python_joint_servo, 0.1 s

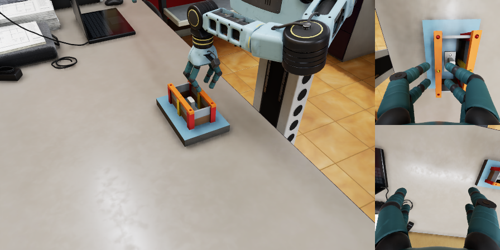R joints 102 82 -80 116 -79 109 126, 383 -361 312, 0 0 -100, 0 100 0, 112, tips 19 -66 131, 19 66 131, -19 66 131, -19 -66 131. L joints 79 28 -91 116 -101 89 76, 362 39 131, 0 1 -100, 98 -20 0, 27, tips 19 22 131, 19 -22 131, -19 -22 131, -19 22 131. Torso joints 674. Camera 869 690 680, -42 -62 -66, -82 58 -2
right.servo_j([1.772, 1.436, -1.388, 2.024, -1.373, 1.900, 2.195])
right.gripper.move(0.112)
right.move_thumb(0.019, -0.066, 0.131)
right.move_index(0.019, 0.066, 0.131)
right.move_middle(-0.019, 0.066, 0.131)
right.move_ring(-0.019, -0.066, 0.131)
left.servo_j([1.387, 0.496, -1.591, 2.024, -1.764, 1.551, 1.335])
left.gripper.move(0.027)
left.move_thumb(0.019, 0.022, 0.131)
left.move_index(0.019, -0.022, 0.131)
left.move_middle(-0.019, -0.022, 0.131)
left.move_ring(-0.019, 0.022, 0.131)
torso.move(0.674)

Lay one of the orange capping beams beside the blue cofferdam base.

left.servo_j([1.374, 0.476, -1.600, 2.007, -1.785, 1.537, 1.355])
left.gripper.move(0.028)
left.move_thumb(0.019, 0.022, 0.132)
